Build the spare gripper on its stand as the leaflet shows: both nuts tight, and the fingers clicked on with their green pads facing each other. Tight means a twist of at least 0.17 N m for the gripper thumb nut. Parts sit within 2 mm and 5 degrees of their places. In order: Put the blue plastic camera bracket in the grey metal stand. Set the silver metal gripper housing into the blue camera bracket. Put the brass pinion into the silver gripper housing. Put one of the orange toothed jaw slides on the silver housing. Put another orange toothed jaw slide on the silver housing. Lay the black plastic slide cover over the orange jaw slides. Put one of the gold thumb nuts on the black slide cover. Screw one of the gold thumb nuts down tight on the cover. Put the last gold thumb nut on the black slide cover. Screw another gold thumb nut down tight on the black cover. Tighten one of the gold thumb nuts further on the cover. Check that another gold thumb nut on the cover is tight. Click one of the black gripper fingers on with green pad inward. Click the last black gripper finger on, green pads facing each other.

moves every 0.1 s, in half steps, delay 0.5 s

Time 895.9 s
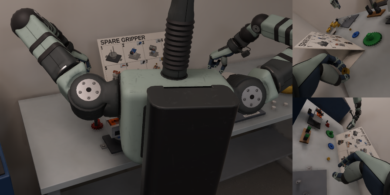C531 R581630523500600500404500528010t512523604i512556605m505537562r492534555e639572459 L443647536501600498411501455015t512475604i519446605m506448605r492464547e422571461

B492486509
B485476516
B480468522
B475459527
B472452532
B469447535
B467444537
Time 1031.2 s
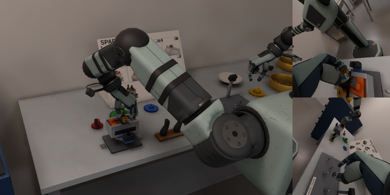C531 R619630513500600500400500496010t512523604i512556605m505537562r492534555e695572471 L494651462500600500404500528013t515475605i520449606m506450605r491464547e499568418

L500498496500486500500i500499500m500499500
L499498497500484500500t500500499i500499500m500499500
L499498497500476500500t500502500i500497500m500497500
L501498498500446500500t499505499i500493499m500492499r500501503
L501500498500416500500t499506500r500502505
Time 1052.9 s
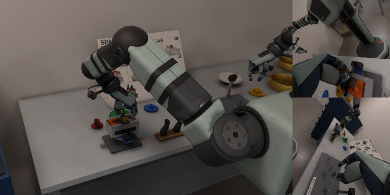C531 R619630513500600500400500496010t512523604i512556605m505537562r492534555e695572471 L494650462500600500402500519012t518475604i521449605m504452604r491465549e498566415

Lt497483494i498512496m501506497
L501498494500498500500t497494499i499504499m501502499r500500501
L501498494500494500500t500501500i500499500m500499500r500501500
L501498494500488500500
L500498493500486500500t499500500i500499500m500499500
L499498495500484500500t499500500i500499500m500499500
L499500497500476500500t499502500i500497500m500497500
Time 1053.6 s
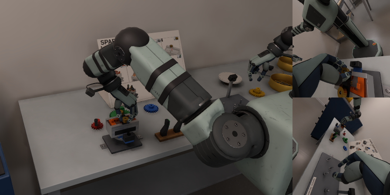C531 R619630513500600500400500496010t512523604i512556605m505537562r492534555e695572471 L494650462500600500404500528011t520474604i521448606m504453604r491464547e499567417

L499500497500446500500t497506500i500493500m500491500r500501502
L499498497500414500500t495506500m501489500r500501504
L499498497501398498500t495503500m501492500r500500506
L501498498501402498500t496500500m501498500r500501505
L500498500500440500500i499500499r500501504
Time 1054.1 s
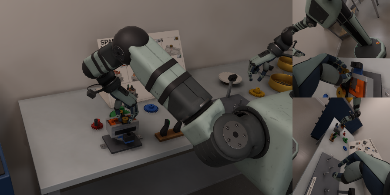C531 R620630513500600500400500496010t512523604i512556605m505537562r492534555e695572471 L494650462500600500401500513017t520478604i521446606m503449605r491465547e498565414

L500498500500478500500t498499500r500501503
Lt499499500m501500501
hold
hold
hold
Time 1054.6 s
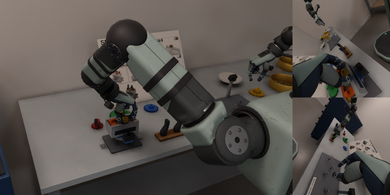C531 R619630513500600500400500496010t512523604i512556605m505537562r492534555e695572471 L494650461500600500418500443030t514482604i521440606m504440605r491466553e496558402

Lt500497500i500502501m500504500
Lt500495500i500503500m500506499
L500500500i500504500m500506500
Lt499496500i500505500m500505500
Lt499501500i500504500m500505500
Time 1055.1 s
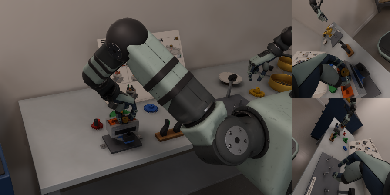C531 R619630513500600500400500496010t512523604i512556605m505537562r492534555e695572471 L494650462500600500420500440028t513481604i520441605m505440606r491467555e497557400

L501498498500502500500i500505500m500505500
L501498498500514500500i500505500m500501500
L499500497500526500500i500505500
L499500497502532501500t500497500i500501500m500502499
L500500496502534501500t501487497i499505498m500508497r500500499
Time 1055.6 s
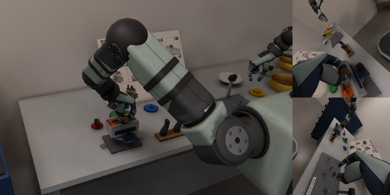C531 R619630513500600500400500496010t512523604i512556605m505537562r492534555e695572471 L494650462500600500420500440019t513478605i520446605m505447606r491467555e497557400

L500500496500534500500t502477493i498510496m499512495r500500497
L500500496500534500500t502476491i498512495m499512494
L500498496500534500500t502475491i498513495m499512494
L500498496500534500500r500500498
L500498496499534502500t501475490m500513494r500500498
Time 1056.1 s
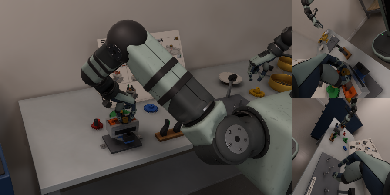C531 R620630513500600500400500496010t512523604i512556605m505537562r492534555e695572471 L494650462500600501410500456018t513479605i520448606m505449606r491467555e496559403

L500498496499532502500t500474489i497514494r500500498
L501498494500532500500t498474489m499512494r500500498
L501498494500532500500i498514494r500499498
L500498493500520500500
L501498494500508500500t494475489m500510495r500499498
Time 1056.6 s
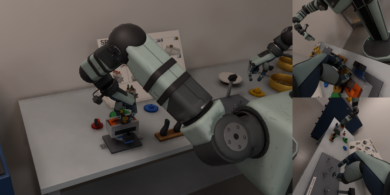C531 R619630513500600500400500496010t512523604i512556605m505537562r492534555e695572471 L494650462500600500401500489013t516476604i520449605m505451605r491466551e497563410

hold
hold
L500498496500510500500
L501498494500520500500t492475490r500499499
L501498494500526500500
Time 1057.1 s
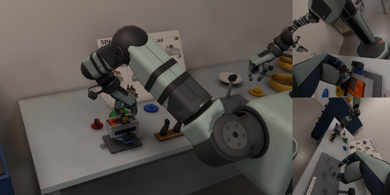C531 R619630513500600500400500496010t512523604i512556605m505537562r492534555e695572471 L494650462500600500400500510012t518475604i520449605m504453605r491465549e498565414

L500498496500524500500
L500498496500516500500t490475489r500499500
hold
hold
L501498494500498500500t495481493i498510496m500507496
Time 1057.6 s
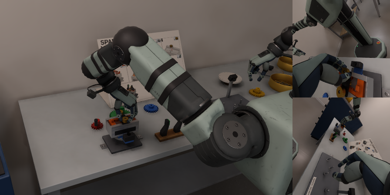C531 R619630513500600500400500496010t512523604i512556605m505537562r492534555e695572471 L494650462500600500402500521012t518475604i521449605m504453605r491464547e499567416

L500498493500494500500t496493498i499504499m500503499
L500498493500490500500t500501500i500499500m500499500
L500498493500486500500
L500498493500484500500t499501500i500499500m500499500
L499498495500476500500i500499500m500499500
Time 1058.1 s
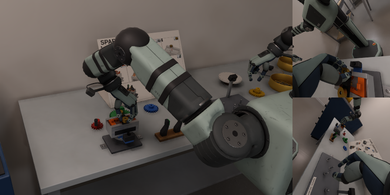C531 R620630513500600500400500496010t512523604i512556605m505537562r492534555e695572471 L494650462500600500404500527012t519475604i521449605m504453605r491464547e499567417

L499500497500446500500t499502500i500497500m500497500
L499500497500412500500t497506500i500494500m501491500r500501502e483470439
L499498497501396498500t495507500i499494500m501488499r500502505
L499496497501402498500t495503500m501492500r500502506
L499498497500438500500t496499500m501497500r500501505
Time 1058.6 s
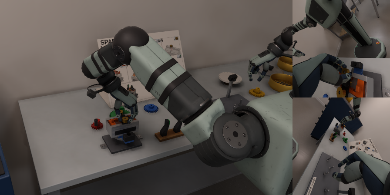C531 R620630513500600500400500496010t512523604i512556605m505537562r492534555e695572471 L494650462500600500401500517016t520478604i521447605m504451605r491464547e498566416

Lr500501504
hold
hold
hold
hold
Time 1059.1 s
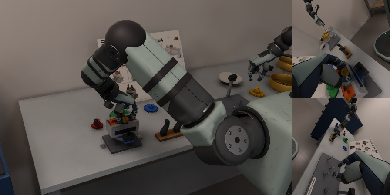C531 R619630513500600500400500496010t512523604i512556605m505537562r492534555e695572471 L494650461500600500419500441030t514483604i520441605m505440605r491466553e496558399

Lt500497500i500503500m500503500
Lt500496500i500505500m500504500
Lt500496500i500505500m500504500
Lt500496500i500505500m500504500
Lt499496500i500505500m500504500
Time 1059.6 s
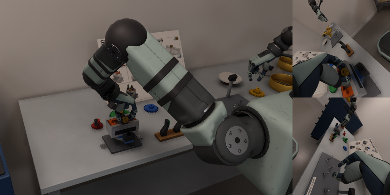C531 R619630513500600500400500496010t512523604i512556605m505537562r492534555e695572471 L494650462500600500420500440028t513481604i520441605m505440605r491467555e496557399

L501500498501502498500t499501500i500505500m500504500
L501500498501514498500i500501500m500504500
L501500498500528500500t500498499i500502499m500499500
L501498498499534502500t501486497i499506498m500503498r500500499
L501498498500536500500t502478493i498510496m500507496r500500497
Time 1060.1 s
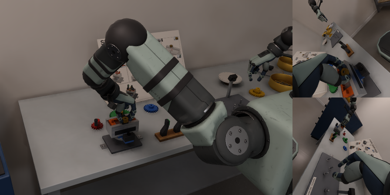C531 R619630513500600500400500496010t512523604i512556605m505537562r492534555e695572471 L494650462500600500420500441019t513477604i520447605m505445605r491467555e496557399

L501498498502536501500m499508497
L501498498502536501500t502478492i498511496m499509496
L501498498500536500500t501477492i498512496r500500498
L502498497500536500500r500500498
L504498498500536500500r500500498
